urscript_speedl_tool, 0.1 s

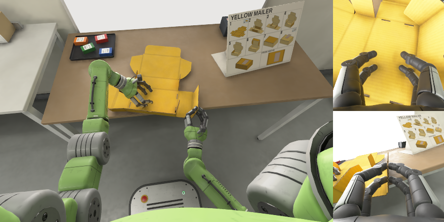R 135 637 369, 13 0 99, 98 17 -12, 0, tips 18 -7 144, 18 5 143, -18 5 143, -18 -7 144. L -93 660 459, 64 77 5, 8 0 -100, 52, tips 19 34 146, 18 -34 147, -18 -35 147, -18 34 146. Base. Camera 1429, 0 87 50, 100 0 0

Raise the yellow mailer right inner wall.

speedl(in_tool([0.005, -0.031, 0.000, 0.00, -0.01, -0.69]), a=5) # right
rq_move(255) # right
set_thumb([0.000, 0.000, 0.000]) # right
set_index([0.000, 0.000, 0.000]) # right
set_middle([0.000, 0.000, 0.000]) # right
set_ring([0.000, 0.000, 0.000]) # right
speedl(in_tool([0.000, 0.000, 0.000, 0.00, 0.00, 0.00]), a=5) # left
rq_move(149) # left
set_thumb([0.000, 0.000, 0.000]) # left
set_index([0.000, 0.000, 0.000]) # left
set_middle([0.000, 0.000, 0.000]) # left
set_ring([0.000, 0.000, 0.000]) # left
set_base([0.000, 0.000, 0.00])
